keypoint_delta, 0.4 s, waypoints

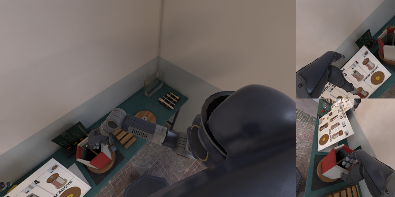R -240 655 203, -2 100 -1, -98 -3 -21, 23, tips 15 28 124, 24 66 125, 6 66 125, -10 41 65, -21 39 59. L -470 542 -21, 0 100 0, 57 0 -82, 96, tips 15 12 123, 21 -106 124, 4 -106 125, -13 -107 122, -28 -104 102. Base. Camera 886, 0 79 61, 100 0 0

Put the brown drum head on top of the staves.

R529441536506499496496499503t500500500i500501501m500500500r500500501l500500501 L500500500 B500500500
